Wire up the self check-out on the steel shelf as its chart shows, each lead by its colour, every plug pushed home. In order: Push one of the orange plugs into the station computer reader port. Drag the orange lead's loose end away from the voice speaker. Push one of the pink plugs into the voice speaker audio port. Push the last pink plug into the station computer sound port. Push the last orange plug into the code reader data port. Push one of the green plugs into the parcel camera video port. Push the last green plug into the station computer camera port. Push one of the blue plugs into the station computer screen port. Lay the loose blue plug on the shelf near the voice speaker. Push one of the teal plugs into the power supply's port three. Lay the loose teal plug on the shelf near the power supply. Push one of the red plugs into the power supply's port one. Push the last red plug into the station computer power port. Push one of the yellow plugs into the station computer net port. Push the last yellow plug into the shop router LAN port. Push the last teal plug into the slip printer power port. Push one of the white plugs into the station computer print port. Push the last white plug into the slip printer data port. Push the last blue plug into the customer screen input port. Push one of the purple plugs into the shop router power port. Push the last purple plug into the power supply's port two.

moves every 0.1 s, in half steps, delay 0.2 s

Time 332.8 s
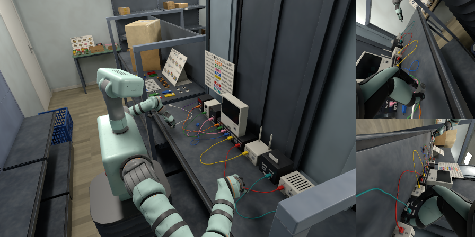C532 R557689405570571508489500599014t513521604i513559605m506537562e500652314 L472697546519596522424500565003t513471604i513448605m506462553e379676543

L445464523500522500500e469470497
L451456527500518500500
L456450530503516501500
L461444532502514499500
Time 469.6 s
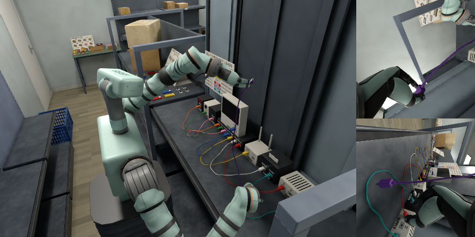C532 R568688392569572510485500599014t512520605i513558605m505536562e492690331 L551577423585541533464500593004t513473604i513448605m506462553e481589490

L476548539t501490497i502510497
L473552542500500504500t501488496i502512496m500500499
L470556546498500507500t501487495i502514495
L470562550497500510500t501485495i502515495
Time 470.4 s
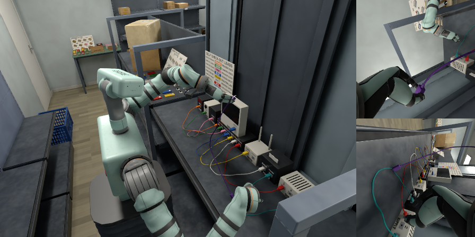C532 R568688392569572510485500599014t512520605i513558605m505536562e491690331 L540605444581549531464500593003t513472604i513449605m506462552e480601518

L471570558497500510500
L470570556497500510500
L468572555497500510500
L469572554497498510500
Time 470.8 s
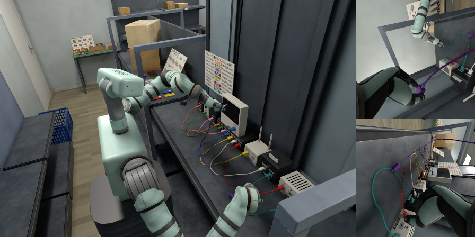C532 R568688392569572510485500599014t512520605i513558605m505536562e491690331 L534621456578555529465500594003t512472604i514449605m506462552e475610532

L471574554497498510500
L477578552497500510500
L482582549496500512500
L487582544497500510500
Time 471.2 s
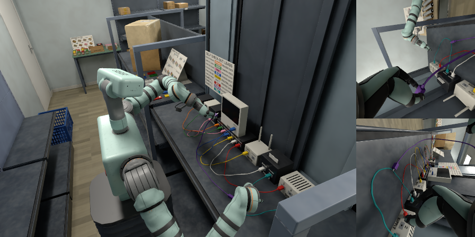C532 R568688392569572510485500599014t512520605i513558605m505536562e491690331 L529636466575559529464500593003t512472604i514449605m506462552e468622544

L490584536497500510500t502487495i502513495
L499588526497500510500t501492497i500508497
L508588514497498510500t501494498i500507498
L519586506498498507500m500500501
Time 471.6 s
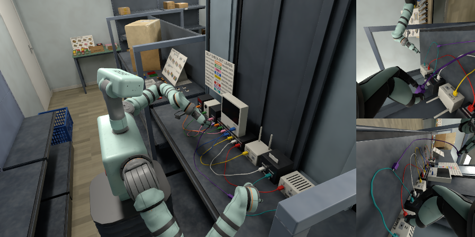C532 R568688392569572510485500599014t512520605i513558605m505536562e491690331 L528659474570566527464500593004t512472604i513449605m506462552e461635550

L530582501498500505500i501507498
L543578494498500505500t501492498i501508498
L555572488t501491498i501510497
L564564482501500502500t502489497i502511496
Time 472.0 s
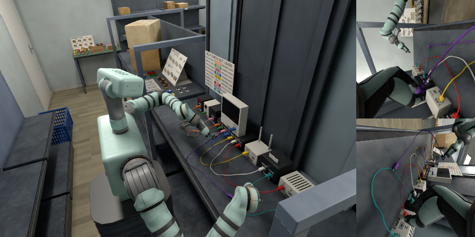C532 R568688392569572510485500599014t512520605i513558605m505536562e491690331 L535675474567570526464500593004t512473604i513448605m506462553e463648548

L569554478t502487496i502513495
L574546476t502486495i503514495m500500499
L579542476t502484494i503515494
L578536479497500499500
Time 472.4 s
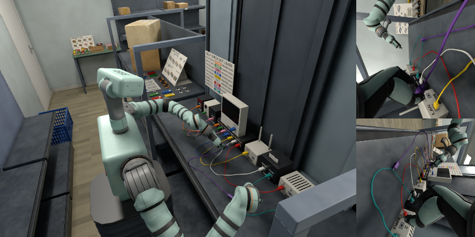C532 R568688392569572510485500599014t512520605i513558605m505536562e491690331 L550689470566571526464499593004t513472604i513449605m506462553e471656538

L574532480
L568526481
L559520480
L534508489
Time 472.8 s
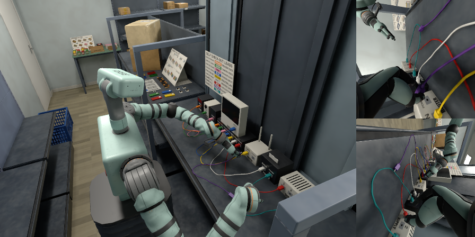C532 R568688392569572510485500599014t512520605i513558605m505536562e491690331 L569698465565571526464500593003t513472604i514449605m506462552e479659526

hold
Lt501488496i501513495
Lt501493498i500508498
L498496501t501494498i500507498
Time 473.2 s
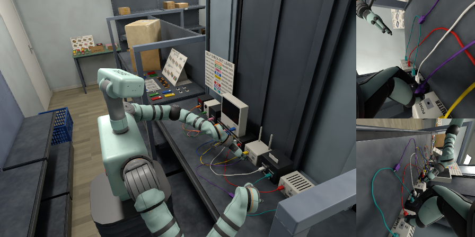C532 R568688392569572510485500599014t512520605i513558605m505536562e491690331 L572699464566571526464500593003t513472604i514449605m506462552e482659522

Lm500500501
R498496501
Re506504498 L496494501e503506501
R496494501e511508494 L496494501e504510505
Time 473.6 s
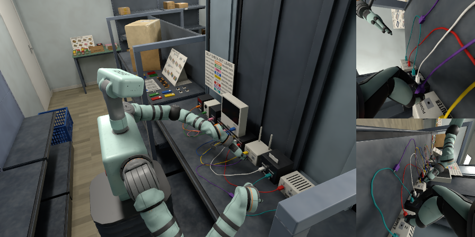C532 R568688392569572510485500599014t512520605i513558605m505536562e491690331 L572699464566571526464500593004t513473604i513448605m506462553e482659522

Re516512492 Le507514506
Re520512490 Le507516508
Re521514488 Le510518509
Re521514488 Le510516509
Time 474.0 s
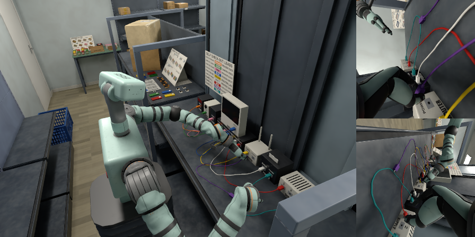C532 R568688392569572510485500599014t512520605i513558605m505536562e494692329 L572699464566571526464500593004t513473604i513448605m506462553e483662523

Re520512490 Le509516507
R498494501e516510492 Le508514505
R496498501e513510495 L496498501e506512504
Re507508497 Le505508502
